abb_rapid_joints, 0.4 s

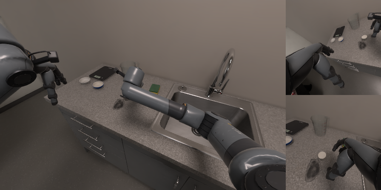R joints 46 37 -43 97 22 -88 107, 690 -132 126, 28 34 -90, 66 -74 -7, 39, tips 17 9 116, 27 84 117, 6 44 74, -13 40 66. L joints 55 56 -27 125 57 -105 60, 549 153 300, 0 0 -100, -100 0 0, 96, tips 17 13 122, 29 -106 123, 6 -107 125, -18 -107 121. Torso joints 706. Camera 130 -27 561, 73 -24 -64, -31 -95 0
T_ROB_R: MoveAbsJ [46.2,36.5,-42.6,97.5,21.7,-87.8,107.3], vmax, fine, tool0;
T_ROB_R: g_MoveTo 38.8;
T_ROB_R: Set_thumb [16.9,8.7,116.0];
T_ROB_R: Set_index [27.2,84.1,117.3];
T_ROB_R: Set_middle [5.6,43.8,74.5];
T_ROB_R: Set_ring [-13.1,40.4,66.2];
T_ROB_L: MoveAbsJ [55.5,55.8,-27.3,125.3,57.1,-104.9,60.0], vmax, fine, tool0;
T_ROB_L: g_MoveTo 96.0;
T_ROB_L: Set_thumb [16.8,12.6,122.0];
T_ROB_L: Set_index [29.1,-106.0,123.5];
T_ROB_L: Set_middle [5.6,-106.9,124.6];
T_ROB_L: Set_ring [-18.0,-107.0,121.0];
Set_torso [705.6];

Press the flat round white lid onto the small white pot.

T_ROB_R: MoveAbsJ [45.5,37.1,-41.8,99.9,22.2,-89.5,107.2], vmax, fine, tool0;
T_ROB_R: g_MoveTo 39.0;
T_ROB_R: Set_thumb [17.0,8.5,116.0];
T_ROB_R: Set_index [27.5,84.4,116.9];
T_ROB_R: Set_middle [5.6,43.8,74.6];
T_ROB_R: Set_ring [-13.2,40.4,66.4];
T_ROB_L: MoveAbsJ [55.5,55.8,-27.3,125.3,57.0,-104.9,60.1], vmax, fine, tool0;
